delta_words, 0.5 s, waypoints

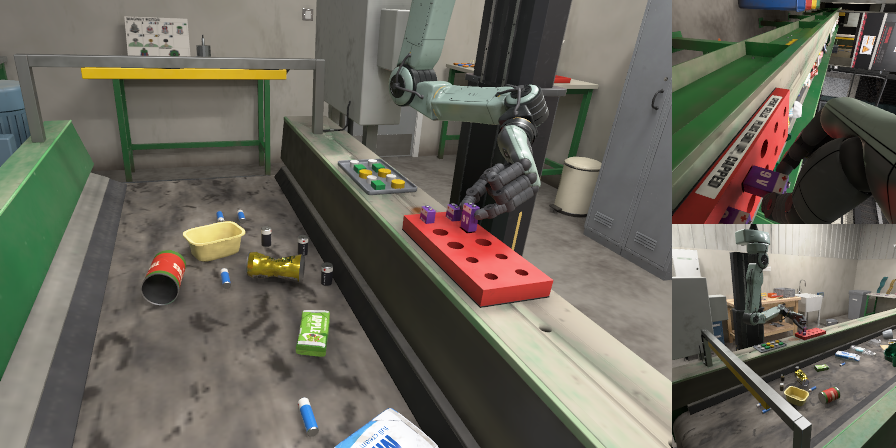R 263 316 796, -77 56 -30, 36 0 -93, 11, tips 22 34 149, 21 75 150, 8 53 81, -13 50 72. Base. Camera 590, 2 41 91, 100 -5 0

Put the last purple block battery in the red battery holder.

R left 1 up 1 tipaway 1 cw 1 tipleft 1 close 1t499501500i500499500m500500500r500500500 B500500500
